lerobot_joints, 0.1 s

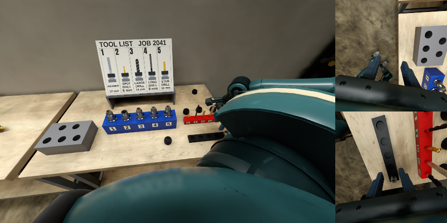R joints 76 122 -98 134 -98 71 -43, 185 -458 912, 0 0 -100, 83 -56 0, 38. L joints 93 50 -82 93 -87 101 -97, 493 266 1051, 0 0 -100, 64 -77 0, 50. Torso joints 412. Base. Head -40 46. Camera 91 -52 1342, 53 -45 -72, -64 -76 0
{"right_j1.pos": 76.3, "right_j2.pos": 122.3, "right_j3.pos": -97.6, "right_j4.pos": 134.1, "right_j5.pos": -98.2, "right_j6.pos": 71.0, "right_j7.pos": -43.3, "right_grip.pos": 34, "left_j1.pos": 93.4, "left_j2.pos": 49.9, "left_j3.pos": -81.8, "left_j4.pos": 92.7, "left_j5.pos": -87.3, "left_j6.pos": 100.7, "left_j7.pos": -96.8, "left_grip.pos": 45, "t1.pos": 412.5, "forward.pos": 0.0, "left.pos": 0.0, "turn_left.pos": 0.0, "pan.pos": -40.1, "tilt.pos": 45.7}

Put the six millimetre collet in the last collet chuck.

{"right_j1.pos": 74.9, "right_j2.pos": 127.0, "right_j3.pos": -100.0, "right_j4.pos": 129.8, "right_j5.pos": -97.3, "right_j6.pos": 67.3, "right_j7.pos": -52.5, "right_grip.pos": 34, "left_j1.pos": 93.9, "left_j2.pos": 49.7, "left_j3.pos": -81.6, "left_j4.pos": 92.4, "left_j5.pos": -87.0, "left_j6.pos": 101.3, "left_j7.pos": -96.8, "left_grip.pos": 45, "t1.pos": 407.2, "forward.pos": 0.0, "left.pos": 0.0, "turn_left.pos": 0.0, "pan.pos": -40.1, "tilt.pos": 45.7}
